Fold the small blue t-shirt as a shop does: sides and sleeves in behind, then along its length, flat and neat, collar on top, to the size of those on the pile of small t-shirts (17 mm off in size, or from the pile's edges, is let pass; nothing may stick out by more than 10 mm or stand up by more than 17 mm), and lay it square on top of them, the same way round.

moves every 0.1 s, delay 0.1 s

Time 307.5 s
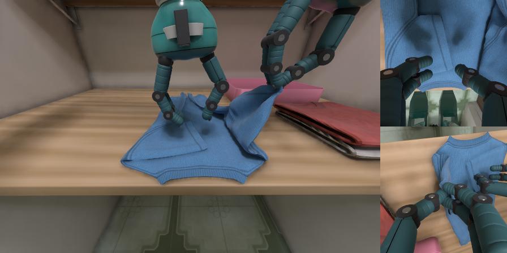C528 R531506300472596499404472507000t500496646i512507648m488503646e616453272 L497522302510599500599490501033t500526645i512476647m488476647e418450301 E502528

R496500500500500496500 L498509498500500504500
R496500500500500496500 L498510499500500504500
R496501500500500496500 L497510500500500504500e507501502
R496501500500500495500e491495509 L498509500500500503500e506498501
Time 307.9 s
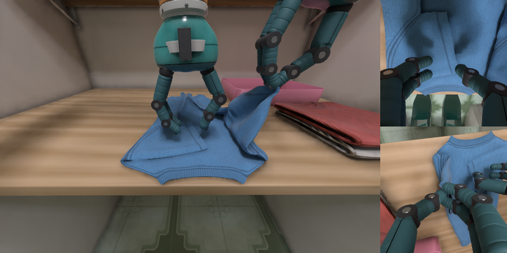C528 R529506300478598499403478507000t500496646i512507648m488503646e613452276 L496526302504600499600496501033t500526645i512476647m488476647e421451302 E502528

R496500500500500496500 L500507500e504501501
R496499499500500496500 L500506501501500501500
R497501499500500496500 L499508500500500502500
R498500500500500497500 L499506500
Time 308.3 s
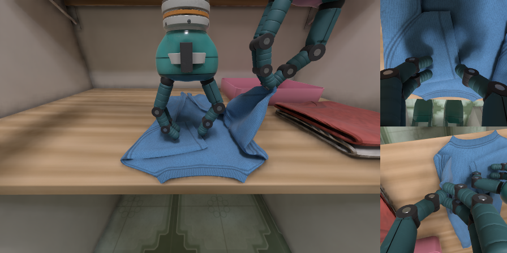C528 R528506300485599499401485507000t500496646i512507648m488503646e609450280 L496529302501600500600499501033t500526645i512476647m488476647e423451303 E502528

R499500500500500498500 L499505500
hold
R499500500500500499500
hold
